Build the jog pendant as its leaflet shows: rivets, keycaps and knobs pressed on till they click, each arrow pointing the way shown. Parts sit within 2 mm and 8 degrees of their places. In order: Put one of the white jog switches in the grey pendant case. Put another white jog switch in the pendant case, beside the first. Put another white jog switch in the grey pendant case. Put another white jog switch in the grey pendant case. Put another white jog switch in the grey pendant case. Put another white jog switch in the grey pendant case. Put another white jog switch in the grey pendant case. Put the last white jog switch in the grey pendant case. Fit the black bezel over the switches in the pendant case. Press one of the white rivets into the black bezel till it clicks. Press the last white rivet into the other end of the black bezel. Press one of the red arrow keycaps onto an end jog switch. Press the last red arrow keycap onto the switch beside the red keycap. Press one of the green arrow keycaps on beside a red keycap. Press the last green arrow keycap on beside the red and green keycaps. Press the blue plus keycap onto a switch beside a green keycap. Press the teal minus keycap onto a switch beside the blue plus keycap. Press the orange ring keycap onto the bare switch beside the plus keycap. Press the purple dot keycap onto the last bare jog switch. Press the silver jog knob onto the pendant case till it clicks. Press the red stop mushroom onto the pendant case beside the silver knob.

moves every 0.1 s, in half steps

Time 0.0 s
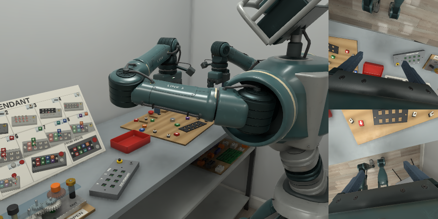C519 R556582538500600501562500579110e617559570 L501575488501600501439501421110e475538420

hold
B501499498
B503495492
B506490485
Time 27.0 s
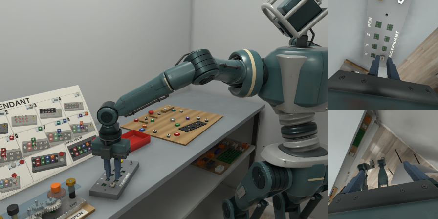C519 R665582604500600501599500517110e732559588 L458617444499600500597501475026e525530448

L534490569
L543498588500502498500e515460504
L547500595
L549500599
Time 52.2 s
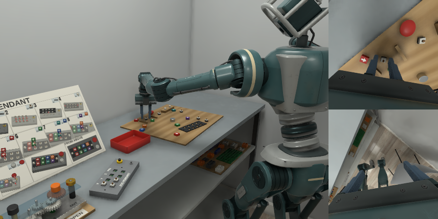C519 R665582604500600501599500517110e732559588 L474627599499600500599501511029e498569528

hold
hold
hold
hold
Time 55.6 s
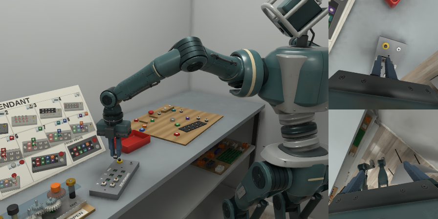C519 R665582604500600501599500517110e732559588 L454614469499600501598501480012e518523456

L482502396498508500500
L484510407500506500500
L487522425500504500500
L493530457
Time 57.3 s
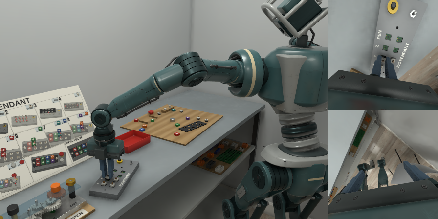C519 R665582604500600501599500517110e732559588 L451623450500600500597500475012e518533453

L498508502
L500508502
L500512500
hold
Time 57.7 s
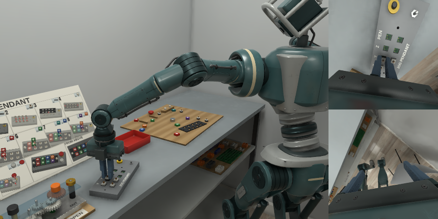C519 R665582604500600501599500517110e732559588 L451623450499600500597501476012e517534453

L500514500
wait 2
L500506502
L500498502
hold
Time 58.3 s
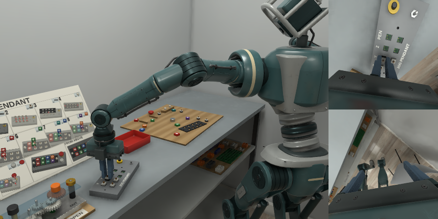C519 R665582604500600501599500517110e732559588 L451623450500600500597500475012e517533453

hold
L502500500
L500502500
L500504500
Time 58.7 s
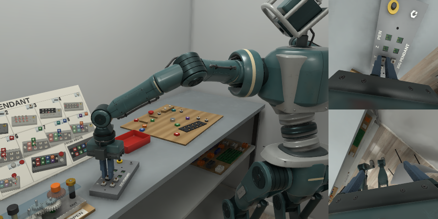C519 R665582604500600501599500517110e732559588 L451623450500600500597500475012e517533453

L500504500
L500506500
L500506500
hold
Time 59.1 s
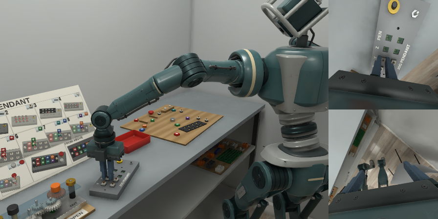C519 R665582604500600501599500517110e732559588 L451624450499600500597500475012e517534453

hold
hold
L500502500
L500504500
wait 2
L500502500500500500514
L500502500500500500508
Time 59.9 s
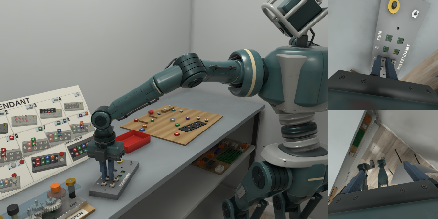C519 R665582604500600501599500517110e732559588 L451624450499600500597501475018e517534453

hold
hold
hold
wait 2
L500488500
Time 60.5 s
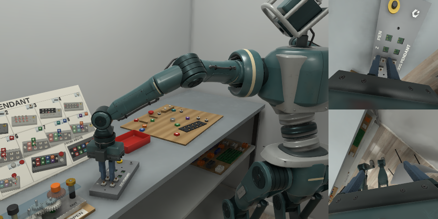C519 R665582604500600501599500517110e732559588 L451625450499600500597501476020e517534453

L500476500
L503466506
L505462519500498500509
L512474547500494500500e510472500
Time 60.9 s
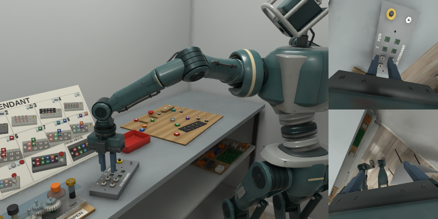C519 R665582604500600501599500517110e732559588 L452617453499600500597501477029e519529453

L519490576500490500500
L525500597500488500500
L526500603500488500500
L526500607500488500500
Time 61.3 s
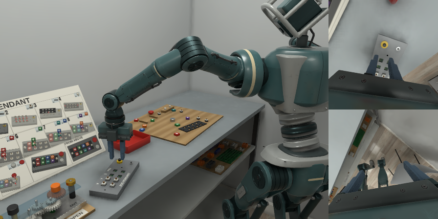C519 R665582604500600501599500517110e732559588 L456617474499600500599501485029e518522456

L526500607500486498500
L526500605502486498500
L526500605502486500500e479488532
L526500607500488500500e477492534
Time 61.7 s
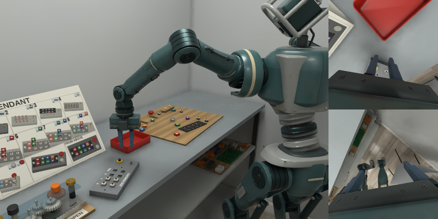C519 R665582604500600501599500517110e732559588 L461617494499600500600501494029e514518464

L526500605500488500500
L526500603500486500500
L526500605500486500500
L526500607500488500500
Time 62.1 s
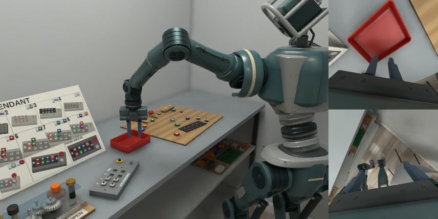C519 R665582604500600501599500517110e732559588 L467617519499600500600501504029e508517473

L526500605500488500500
L524500605502486500500
L524500605502486500500e466542540
L524500605500488502500
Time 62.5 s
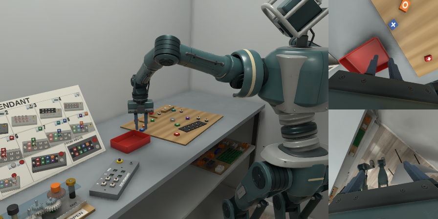C519 R665582604500600501599500517110e732559588 L472617539500600500599500513029e501523482

L524500607500488502500
L524500607500486500500
L524500605500486500500
L524500607500488502500
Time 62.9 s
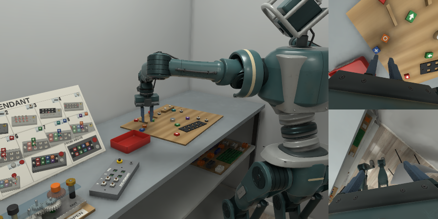C519 R665582604500600501599500517110e732559588 L478617565500600500597500523029e494538493

L524500605502488502500
L524500607502488502500
L525498609500488502500e506596596
L527498609500488500500
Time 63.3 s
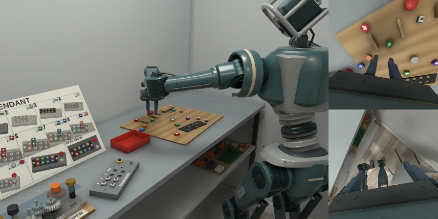C519 R665582604500600501599500517110e732559588 L483617585499600500595501531029e493560510

L527498609502488502500
L527500609502488502500
L524500607500488502500
L522508596500488502500
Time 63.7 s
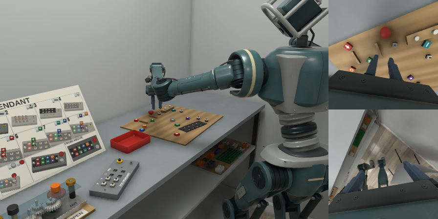C519 R665582604500600501599500517110e732559588 L489617610500600500591500541029e500570534

L518516580500490502500
L510524549502494500500
L504528524
L499524504
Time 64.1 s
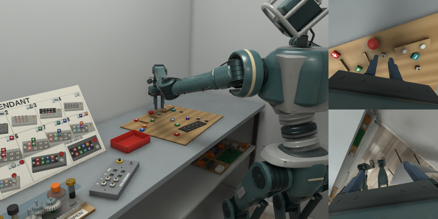C519 R665582604500600501599500517110e732559588 L491622619500600500590500544029e506572546

L498514500
hold
hold
hold
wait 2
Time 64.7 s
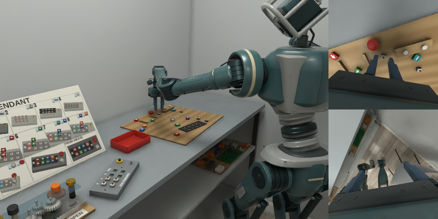C519 R665582604500600501599500517110e732559588 L491623619499600501590500544029e506573545

L502506500500492500500
L502512500500486500500
L502520500500488500500
L500522500500492500500
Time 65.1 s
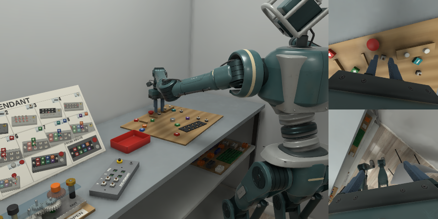C519 R665582604500600501599500517110e732559588 L491626619499600501586500551029e506574545

L500518500
L500510500
hold
hold
L500500502500500500471
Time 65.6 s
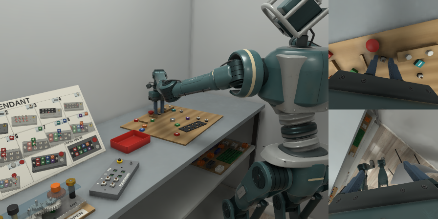C519 R665582604500600501599500517110e732559588 L491628619499600501585500552029e507574545

hold
hold
hold
hold
